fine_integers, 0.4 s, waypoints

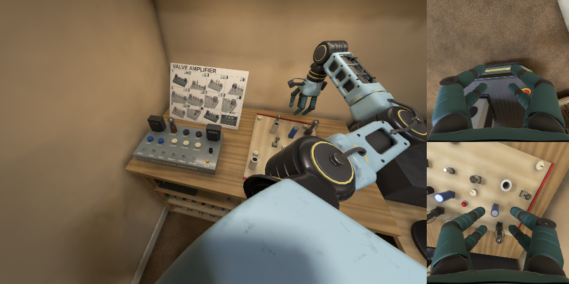R 182 -696 1009, 1 1 -100, 67 -74 0, 40, tips 19 -28 131, 19 28 131, -19 28 131, -19 -28 131. L 50 316 418, -10 0 -100, 98 -17 -10, 40, tips 19 28 131, 19 -28 131, -19 -28 131, -19 27 131. Base. Head -47 50. Camera 102 -58 1399, 44 -47 -77, -73 -68 0
18209,-69570,100865,-29249,-11256,-217,4020,1872,-2836,13113,1857,2804,13104,-1857,2786,13081,-1857,-2793,13101,5028,31558,41818,-23538,-19774,1165,4016,1857,2805,13129,1857,-2831,13130,-1857,-2757,13138,-1857,2746,13142,0,0,0,-8216,8744

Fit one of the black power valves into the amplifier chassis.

7180,-79360,99144,-30707,-6691,-32,4017,1876,-2851,13116,1857,2811,13099,-1857,2744,13058,-1857,-2821,13075,5053,31560,41816,-23539,-19775,1188,4007,1857,2819,13131,1857,-2786,13161,-1857,-2809,13163,-1857,2803,13165,-2,0,-1,-8216,8743
